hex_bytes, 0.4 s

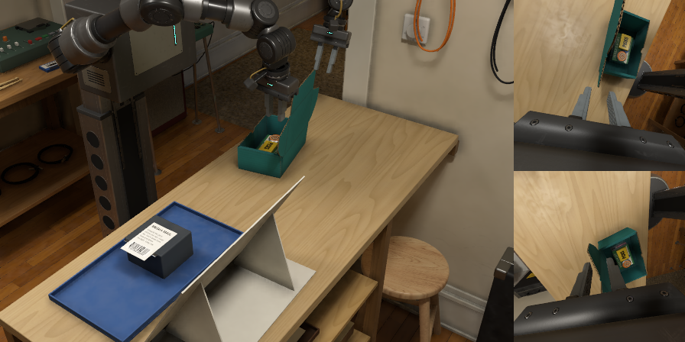R 39 791 1435, 0 99 14, -80 -9 59, 28. L 191 792 1723, -22 93 -28, -91 -10 40, 30. Base. Camera 1879, -1 56 83, 100 1 0

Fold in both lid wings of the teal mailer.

7F57288077897A75C1BFC800800800800800800BA5800800800
